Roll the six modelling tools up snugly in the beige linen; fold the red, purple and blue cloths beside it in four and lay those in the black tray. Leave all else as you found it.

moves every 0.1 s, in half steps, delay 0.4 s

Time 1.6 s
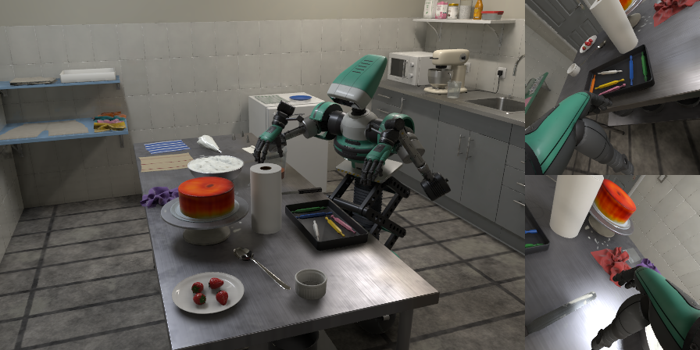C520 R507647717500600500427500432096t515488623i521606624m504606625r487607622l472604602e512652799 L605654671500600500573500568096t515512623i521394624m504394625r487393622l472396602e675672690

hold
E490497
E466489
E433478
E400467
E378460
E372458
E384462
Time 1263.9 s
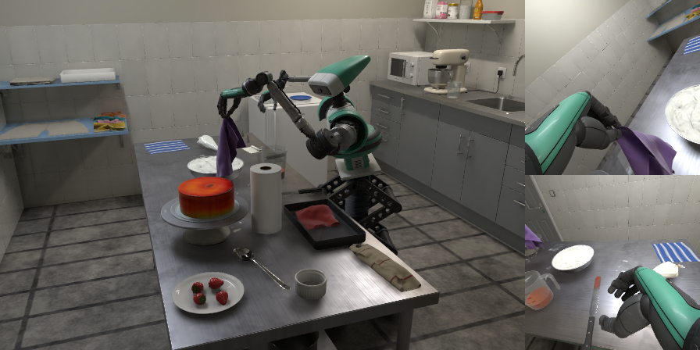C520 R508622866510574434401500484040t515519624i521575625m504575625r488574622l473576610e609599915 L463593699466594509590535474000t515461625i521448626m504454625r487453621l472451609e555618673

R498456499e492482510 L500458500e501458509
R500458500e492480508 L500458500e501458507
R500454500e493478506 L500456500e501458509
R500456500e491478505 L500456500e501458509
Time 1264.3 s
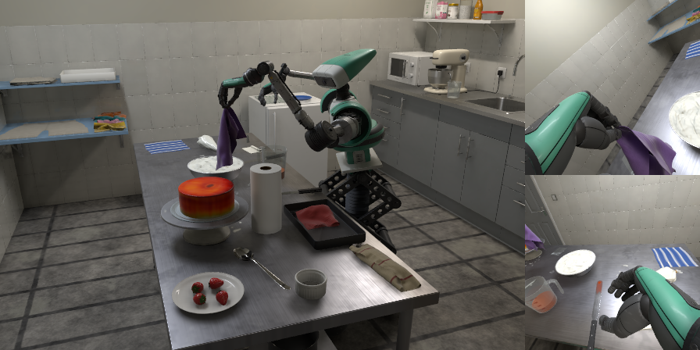C520 R509612866510574434401499484040t515519624i521575625m504575625r488574622l473576610e608598918 L463583699466594509590535474000t515461625i521448626m504454625r487453621l472451609e553609675

R500458500e492478503 L499458502e503456508
R498458499e492476503 L497456501e501456509
R498460499e493474501 L498460499e501460509
R498456499e491476501 L500458500e499458508
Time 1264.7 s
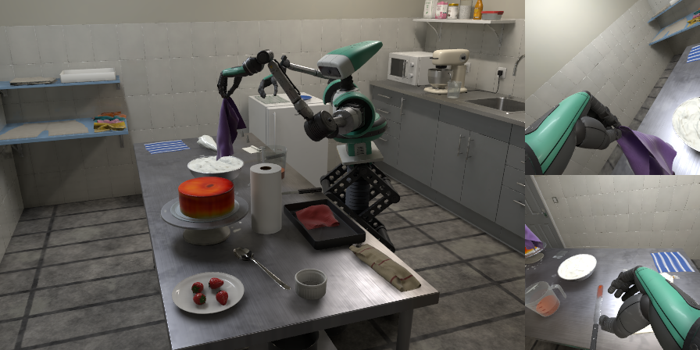C520 R508603866510575434401499484040t515519624i521575625m504575625r488574622l473576610e606593919 L463574699466594509590535474000t515461625i521448626m504454625r487453621l472451609e553600677

R500460500e493476501 L500462500e501462507
R500462500e494476500 L498462499e499462508
R500460500500500500500e492476499 L498460499e498462510
R500462500e492476499 L497462501e496462509
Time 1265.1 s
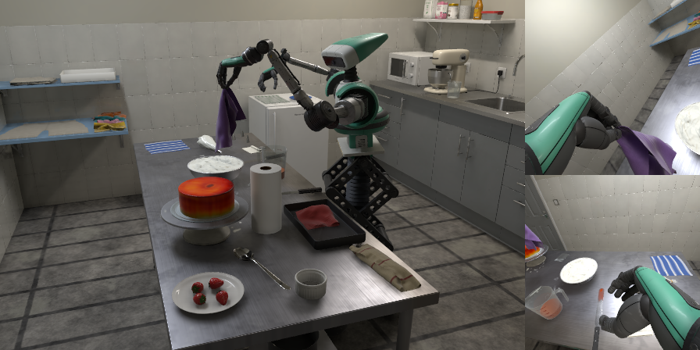C520 R508594866510575434401499484040t515519624i521575625m504575625r488574622l473576610e604588920 L463565699466594509590535474000t515461625i521448626m504454625r487453621l472451609e553591679

R498464499e492476499 L497464501e496466509
R497470501e496472498 L498470499e499470508
R497480501e503468499 L500480500e499478506
R500492500501500498500e503482499 L500494500e496494505
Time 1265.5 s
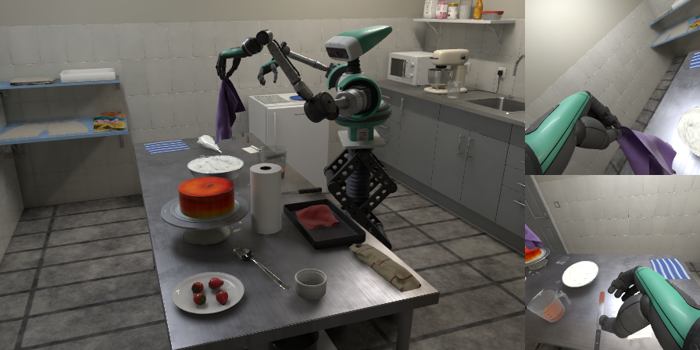C520 R508585866510575434401499484040t515519624i521575625m504575625r488574622l473576610e603583920 L463556699466594509590535474000t515461625i521448626m504454625r487453621l472451609e553583681

R501498498 Le497498503
L497504501501500498500
hold
hold
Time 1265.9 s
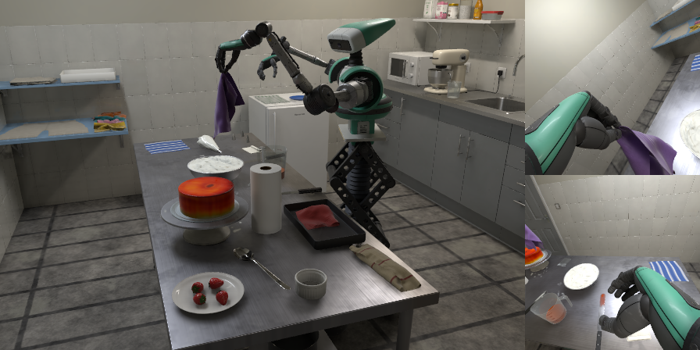C520 R508580866510575434401499484040t515519624i521575625m504575625r488574622l473576610e603578920 L462551699466594509590535474000t515461625i521448626m504454625r487453621l472451609e553579682

L503496499
hold
hold
hold
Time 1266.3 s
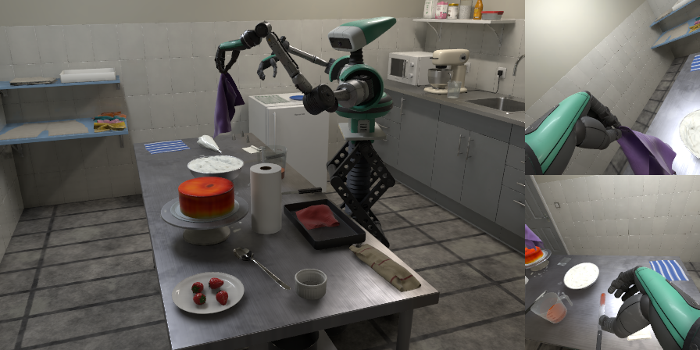C520 R507581866511575434401500484040t515519624i521575625m504575625r488574622l473576610e602579919 L462552699467594509590534474000t515461625i521448626m504454625r487453621l472451609e552579683

R500502500498502499500t500503500i500497500m500497500r500497500l500499500 L501498507
R500504500497502501500t500504500i500498500m500499500l500497500 L506498518498498499500
R501506498496504500500t500509498i500496499m500498499r500498500 L510500533499494497500
R501510498494506499500t500501500i500499500m500499500 L512502544499492497500
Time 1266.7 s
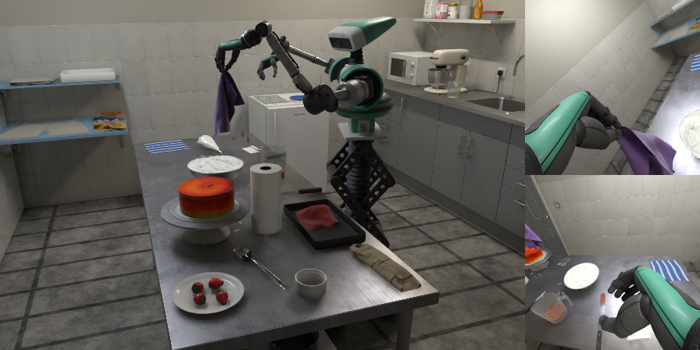C520 R508580866511575434401500484040t515519624i521575625m504575625r488574622l473576610e602579919 L462552699467594509590534474000t515461625i521448626m504454625r487453621l472451609e552579683

R502514496494506499500t500505499i500497500m500498500 L513502556501492498500
R500516496491506501500t499496501i500500501 L514502565502490496500
R500516496491508501500 L514504569500490496500
R499516497491508501500i500501500 L512504570500490496500
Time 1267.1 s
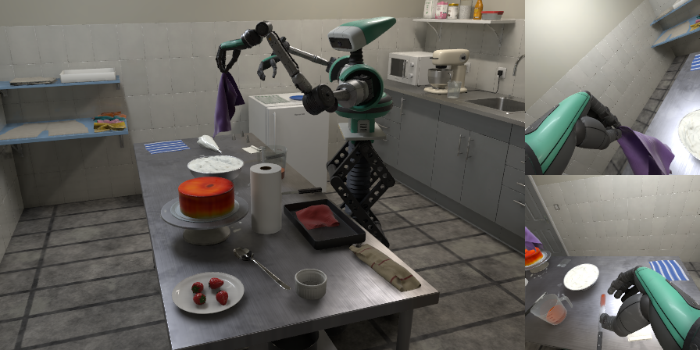C520 R507582866509573432401499486031t516526624i521571625m504573625r488572622l473574610e606575920 L463552703468594508591533477000t515461625i521448626m504454625r487453621l472451609e552580683

R499516497491508501500 L514504569500490496500
R500514496491508501500 L516504570500490496500
R500516496491508501500 L518502571500490496500
R500516496491508501500 L517502572500490496500
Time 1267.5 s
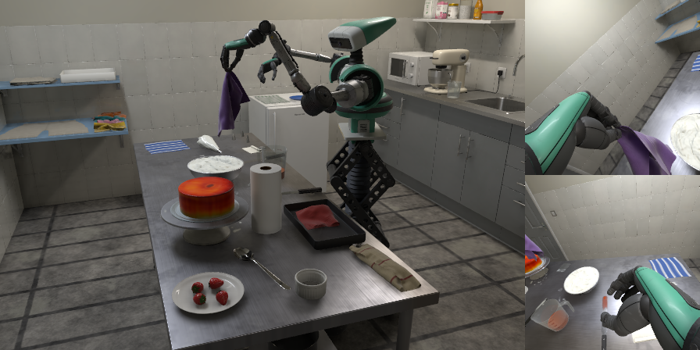C520 R507585865506569428400499491033t515523624i521571626m504571625r488572622l473574610e610569919 L466553717469595505594531483000t515460625i521448626m504454625r487453621l472451609e549581686

R502518496491508501500 L515502572500490496500
R501518498491510501500 L516502570500490496500e479486530
R501518498491508501500 L517502568500490496500e481484529
R502516496491508501500 L517504568501490498500
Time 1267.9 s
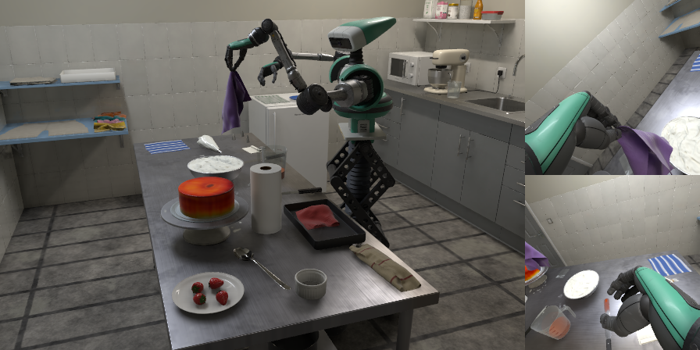C520 R507588864501564423400498497034t515522625i521571625m504571625r488572622l473574610e613566918 L470554731472596503595528491000t515460625i521448626m504454625r487453621l472451609e545580691

R502516496494508499500 L514504569502490496500
R501518494492508499500 L514506569500490496500e481478535
R500518496491508501500 L514504569500490496500e485466531
R500518496491508501500 L514506569500490496500e492454523
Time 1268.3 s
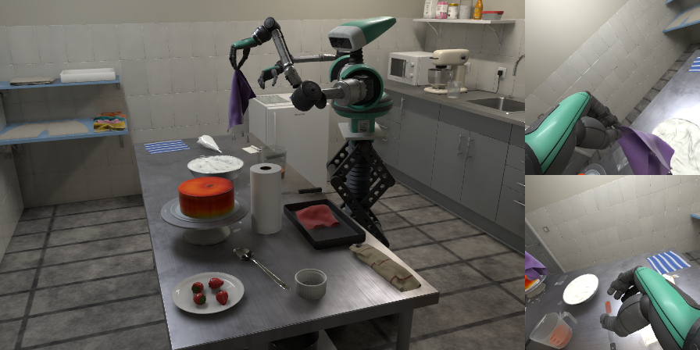C520 R507592863496559419400498503034t515522625i521571625m504571625r488572622l473574610e616564918 L473555746474597501597526498000t515460625i521448626m504454625r487453621l472451609e540577698

R502516496491508501500e508510501 L515504567500490496500e494452525
R502514496493508501500e508510501 L515498567501490498500e496446531
R502520494492508499500e506514501 L517508568500490496500e494452534
R500518496492508499500e504510500 L517506568500490496500e495452537
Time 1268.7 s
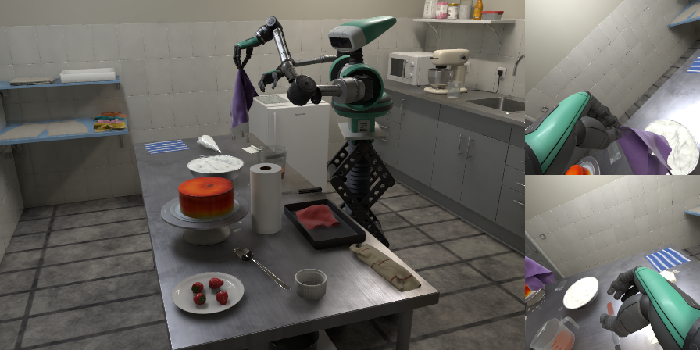C520 R507596862492554416400498509034t515522625i521571625m504571625r488572622l473574610e617564918 L476557760477597499597523505000t516460625i521448626m504454625r487453621l472451609e537571705

R498516495491508501500e504510502 L514504569502490496500e500448541
R501516494491508501500e504510502 L513506566502490496500e504448543
R500514496493508501500e504510500 L514502560499492497500e504454543
R500512496496506500500e504510502 L513500551499492497500e504462541
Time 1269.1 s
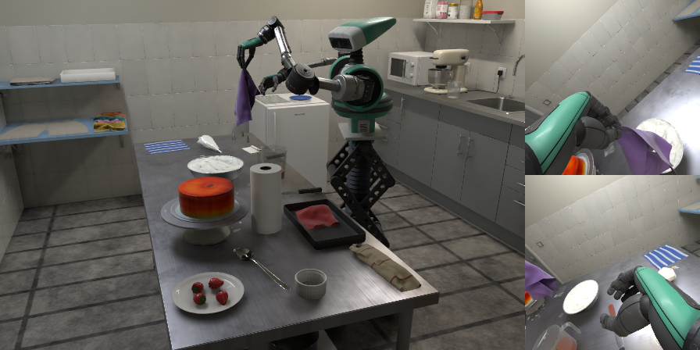C520 R507599861487549414401499515034t515522625i521571625m504571625r488572622l473574610e619567918 L479557775480598497597520512000t516460625i521448626m504454625r487453621l472451609e536560712

R500510496496504500500 L509500536501494498500e505472530
R501506498 L505500524e506480518
R501504498498502499500
hold
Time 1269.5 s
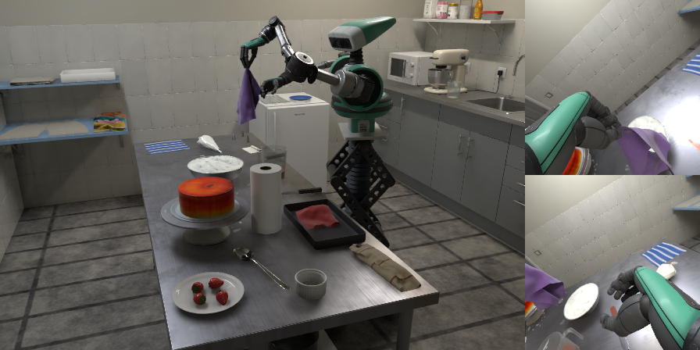C520 R506603860481544412402499520034t515522625i521571625m504571625r488572622l473574610e619569918 L482559788483598496597518519000t516460625i521448626m504454625r487453621l472451609e537550721

hold
L500500500500498500500
hold
hold
